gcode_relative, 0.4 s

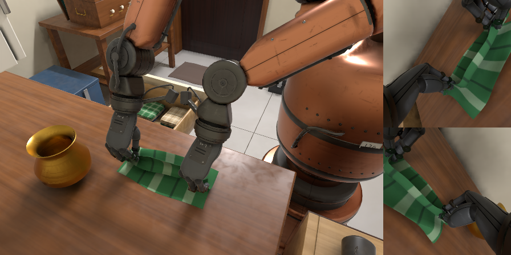R 495 -428 898, -17 0 -98, 98 5 -17, 0, tips 13 32 103, 18 41 105, 3 37 105, -11 38 102. L 490 -274 898, -19 2 -98, -98 10 19, 0, tips 10 -40 104, 19 -43 106, 3 -42 107, -10 -38 102. Camera 763 -144 1319, -66 -34 -67, -45 89 -1

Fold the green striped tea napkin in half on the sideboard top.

T1 G91 G1 X1.0 Y0.2 Z-1.7
T2 G91 G1 X0.4 Y-0.4 Z-2.2 A0.1 B0.3 C0.1 S0.0
